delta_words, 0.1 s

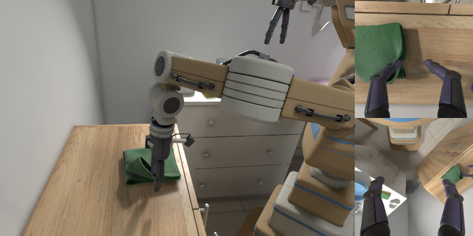R 331 128 802, -6 99 -8, -65 -10 -76, 126, tips 0 -74 146, 0 74 147. L -36 454 482, -9 100 -1, 20 0 -98, 48, tips 0 33 146, 0 -32 147. Camera 1304, 3 48 88, 100 -5 0

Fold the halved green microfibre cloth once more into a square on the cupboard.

R right 0 L right 4 up 22 near 14 tipaway 0 close 1t500501500i500500500
